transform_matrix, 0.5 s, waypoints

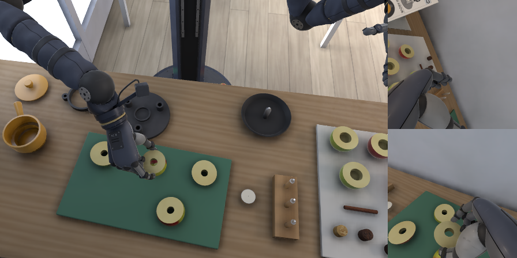R 617 -126 109, 5 49 -87, 100 -7 1, 32, tips 15 12 124, 14 76 125, 6 44 69, -10 41 61, -21 40 55. L 477 371 322, 58 -82 -1, -75 -53 39, 96, tips 15 12 123, 21 -106 124, 4 -106 125, -13 -107 122, -28 -104 102. Camera 868 -56 797, -44 5 -90, 5 100 3
right matrix: 0.058 0.997 0.048 0.617 0.868 -0.074 0.491 -0.126 0.493 0.013 -0.870 0.109; gripper: 0.032; thumb: 0.015 0.012 0.124; index: 0.014 0.076 0.125; middle: 0.006 0.044 0.069; ring: -0.010 0.041 0.061; little: -0.021 0.040 0.055
left matrix: 0.319 -0.753 0.575 0.477 0.217 -0.533 -0.818 0.371 0.922 0.386 -0.006 0.322; gripper: 0.096; thumb: 0.015 0.012 0.123; index: 0.021 -0.106 0.124; middle: 0.004 -0.106 0.125; ring: -0.013 -0.107 0.122; little: -0.028 -0.104 0.102

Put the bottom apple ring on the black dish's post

right matrix: 0.353 0.903 0.246 0.526 0.792 -0.428 0.435 0.051 0.498 0.041 -0.866 0.114; gripper: 0.017; thumb: 0.015 0.017 0.124; index: 0.015 0.071 0.125; ring: -0.010 0.040 0.061
left matrix: 0.319 -0.753 0.575 0.477 0.217 -0.533 -0.818 0.371 0.922 0.386 -0.007 0.322
